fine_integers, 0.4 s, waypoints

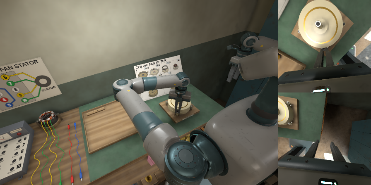R 398 -470 222, 0 0 -100, 0 -100 0, 52. L 445 -69 74, -1 0 -100, -72 -70 0, 10. Base. Camera -31 391 775, 72 -29 -63, -43 -90 -8
39766,-46970,22243,-31408,-10,12,5165,44505,-6879,7399,-28944,12182,141,957,0,0,0

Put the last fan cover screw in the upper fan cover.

39765,-46942,22257,-31416,-10,13,5165,44490,-6869,6601,-28948,12181,122,0,2,6,1
